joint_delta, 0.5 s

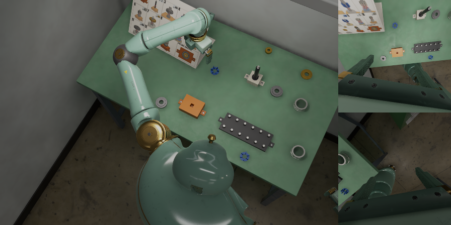R joints 72 67 -81 107 110 -99 -103, 413 -359 1031, 0 0 -100, -12 -99 0, 110. L joints 107 74 -82 103 153 -141 86, 393 417 1251, 0 0 -100, 0 -100 0, 110. Torso joints 448. Base. Camera -65 -133 2548, 15 31 -94, 76 -64 -9

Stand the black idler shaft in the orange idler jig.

R501498499501500497504500 L498502501498498501495500 B514529608
